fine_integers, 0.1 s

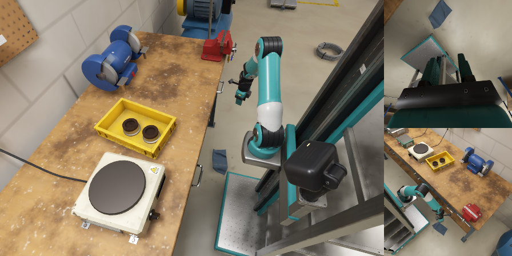R 353 -496 711, 0 0 -100, -38 -93 0, 41. Camera 416 463 1644, 16 -58 -80, -97 -25 -1
35318,-49567,71081,-30814,6078,41,4111

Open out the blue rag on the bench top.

35216,-49246,65582,-31171,3786,33,4111
